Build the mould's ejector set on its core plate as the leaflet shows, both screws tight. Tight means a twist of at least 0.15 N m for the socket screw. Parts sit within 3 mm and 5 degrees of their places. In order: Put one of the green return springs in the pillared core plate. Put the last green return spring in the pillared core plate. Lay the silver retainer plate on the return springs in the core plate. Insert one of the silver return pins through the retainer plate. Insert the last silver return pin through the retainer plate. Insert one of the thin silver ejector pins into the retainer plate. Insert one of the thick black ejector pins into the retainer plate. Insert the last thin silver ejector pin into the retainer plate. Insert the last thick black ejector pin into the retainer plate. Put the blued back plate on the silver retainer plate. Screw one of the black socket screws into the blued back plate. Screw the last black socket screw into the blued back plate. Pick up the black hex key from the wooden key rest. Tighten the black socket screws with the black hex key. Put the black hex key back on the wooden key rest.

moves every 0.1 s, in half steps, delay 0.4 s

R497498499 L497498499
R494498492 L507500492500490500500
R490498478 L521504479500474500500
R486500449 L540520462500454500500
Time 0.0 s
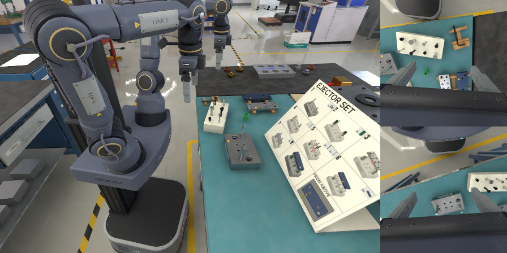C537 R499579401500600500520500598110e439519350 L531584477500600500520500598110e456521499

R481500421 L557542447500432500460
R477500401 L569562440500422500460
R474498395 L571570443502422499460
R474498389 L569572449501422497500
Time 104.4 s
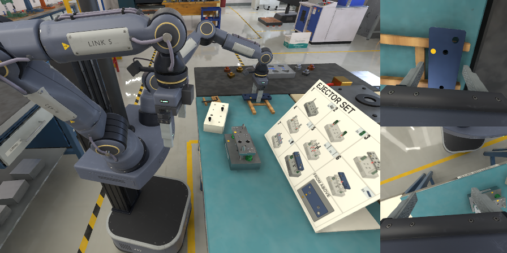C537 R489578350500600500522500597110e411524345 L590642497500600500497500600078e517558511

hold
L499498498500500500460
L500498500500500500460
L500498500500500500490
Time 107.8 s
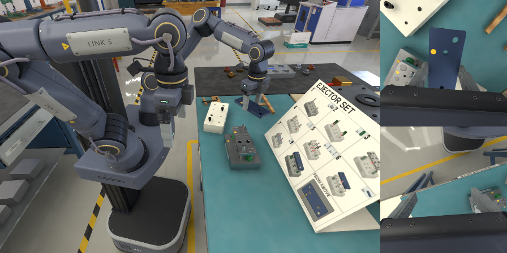C537 R489578350500600500522500597110e411524345 L560614427500600500587500549058e513542491

L464494411497538499500
L469494426499532498500
L476498447500522500500
L485504472500512500500
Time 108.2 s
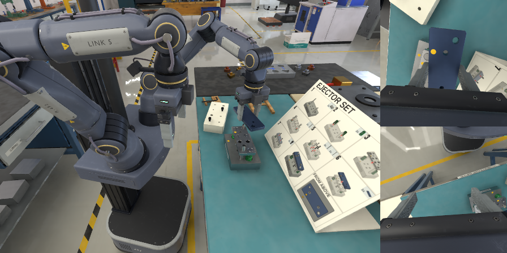C537 R489578350500600500522500597110e411524345 L552614408500600500597500523058e519545480

L493512490
hold
L499500503
hold
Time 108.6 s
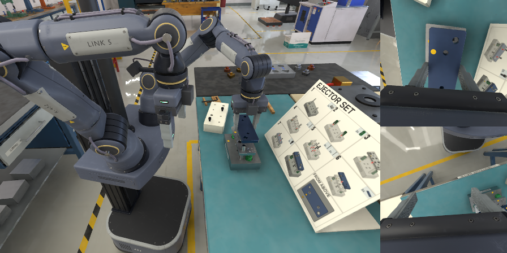C537 R489578350500600500522500597110e411524345 L547614394500600500600500503058e521548468

hold
hold
hold
hold
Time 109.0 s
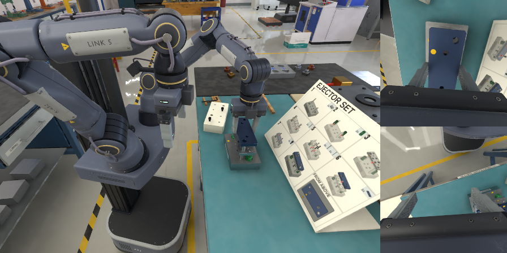C537 R489578350500600500522500597110e411524345 L547616393500600500600500502058e522549467

L497494503
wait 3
L501494502
L501498502
L502500504
L502500504
L501500502
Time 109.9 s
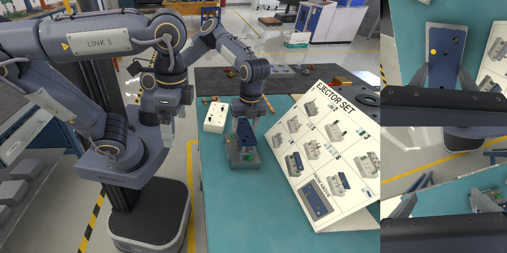C537 R489578350500600500522500597110e411524345 L547617394500600500600500502058e522548468

L498506501e507512501
L498512501e508512503
L499516503
L497520503
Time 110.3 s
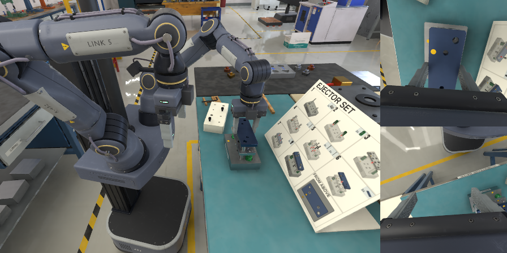C537 R489578350500600500522500597110e411524345 L547618394500600500600500502058e522549468

L496524502
L500518500
L499506498
hold
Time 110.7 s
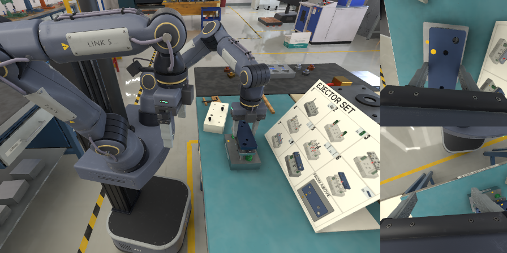C537 R489578350500600500522500597110e411524345 L547621394500600500600500502058e523551468

hold
L500504500499500498514
hold
hold
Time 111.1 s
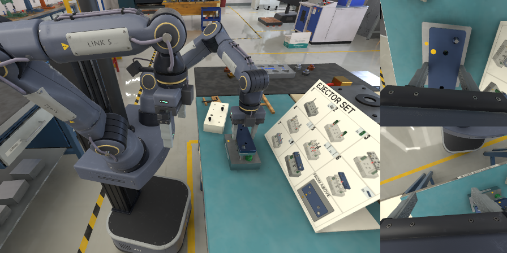C537 R489578350500600500522500597110e411524345 L547625394500600500600500502058e524552467

hold
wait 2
L496496502
L495484504
L493468510500498500500
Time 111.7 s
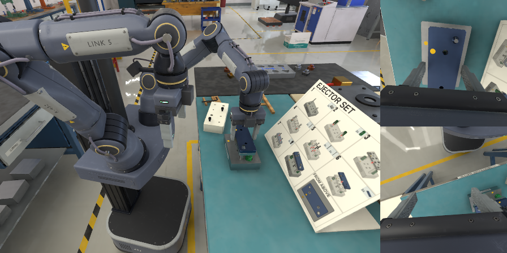C537 R489578350500600500523500597110e411524345 L547626394500600500600500502072e524552467

L482452528500492500500
L470448549500484500460
L451460571500474500460
L442478584500470500460
